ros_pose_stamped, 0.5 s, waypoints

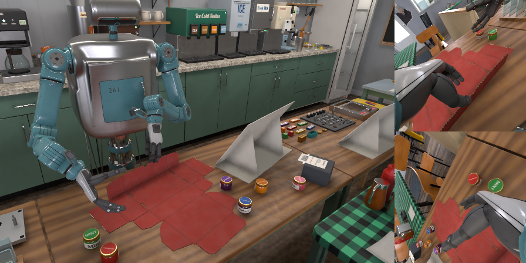R 589 -183 162, 29 95 -12, 48 -26 -84, 96, tips 15 -12 123, 21 106 124, 4 106 125. L 378 4 115, -9 -23 -97, -99 7 8, 41, tips 15 -19 124, 21 -75 125, 4 -75 125. Base. Camera 1282 -382 706, -74 51 -44, 55 83 4
right_pose: {position: {x: 0.5891, y: -0.1830, z: 0.1624}, orientation: {x: -0.743, y: -0.098, z: -0.276, w: 0.602}}
right_gripper: {position: 0.0960}
right_thumb: {thumb_x: 0.0153, thumb_y: -0.0121, thumb_z: 0.1230}
right_index: {index_x: 0.0213, index_y: 0.1060, index_z: 0.1241}
right_middle: {middle_x: 0.0040, middle_y: 0.1064, middle_z: 0.1251}
left_pose: {position: {x: 0.3784, y: 0.0040, z: 0.1151}, orientation: {x: 0.680, y: -0.722, z: 0.053, w: 0.114}}
left_gripper: {position: 0.0411}
left_thumb: {thumb_x: 0.0147, thumb_y: -0.0188, thumb_z: 0.1242}
left_index: {index_x: 0.0213, index_y: -0.0746, index_z: 0.1254}
left_middle: {middle_x: 0.0043, middle_y: -0.0752, middle_z: 0.1254}
base: {forward: 0.0000, left: 0.0000, turn_left: 0.000}

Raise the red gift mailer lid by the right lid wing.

right_pose: {position: {x: 0.5893, y: -0.1827, z: 0.1626}, orientation: {x: -0.743, y: -0.098, z: -0.276, w: 0.602}}
right_thumb: {thumb_x: 0.0154, thumb_y: -0.0119, thumb_z: 0.1233}
right_index: {index_x: 0.0209, index_y: 0.1062, index_z: 0.1241}
right_middle: {middle_x: 0.0039, middle_y: 0.1062, middle_z: 0.1254}
left_pose: {position: {x: 0.3771, y: -0.0051, z: 0.1012}, orientation: {x: 0.780, y: -0.608, z: 0.059, w: 0.135}}
left_gripper: {position: 0.0421}
left_thumb: {thumb_x: 0.0149, thumb_y: -0.0190, thumb_z: 0.1243}
left_index: {index_x: 0.0213, index_y: -0.0756, index_z: 0.1254}
left_middle: {middle_x: 0.0043, middle_y: -0.0755, middle_z: 0.1254}
base: {forward: 0.0001, left: 0.0000, turn_left: 0.000}
